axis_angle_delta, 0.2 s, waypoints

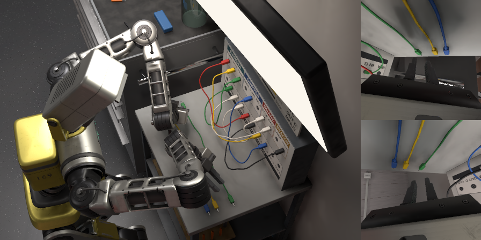R 446 -189 78, 50 -54 -67, 73 68 0, 22. L 409 156 58, 38 63 -67, -86 51 0, 22. Base. Camera 123 -915 1603, 15 54 -83, 96 -28 -1

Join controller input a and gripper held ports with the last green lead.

right position: 0.5 -1.1 -2.6; rotation: 0.00 0.00 -1.00 9.0
left position: 0.4 1.2 -1.1; rotation: 0.00 0.00 1.00 9.0
base: 0.0 0.0 0.0
